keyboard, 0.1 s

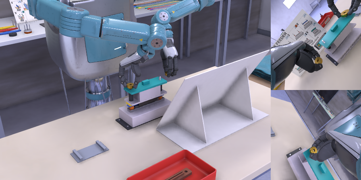R -36 549 1165, 0 100 0, -84 0 54, 22, tips 14 28 124, 24 65 125, 6 65 125. L 119 569 1312, 0 100 0, -38 0 92, 23, tips 15 -26 124, 24 -64 126, 6 -64 125. Base. Camera 713, -1 44 90, 100 3 0

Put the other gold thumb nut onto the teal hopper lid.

R> x15 L> a1 r10 s8 q4 x15
